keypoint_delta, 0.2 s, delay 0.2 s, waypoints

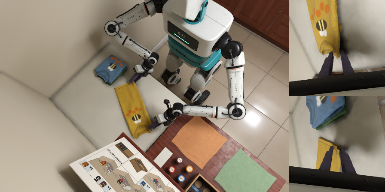R -227 1319 564, -62 75 -25, 69 66 28, 24. L -96 1319 236, -62 74 -24, 69 67 27, 24. Base. Camera 1348, -10 94 32, 99 11 0

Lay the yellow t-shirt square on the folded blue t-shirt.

R521480507500502501501501501 L521481509500500499500500499 B500500500
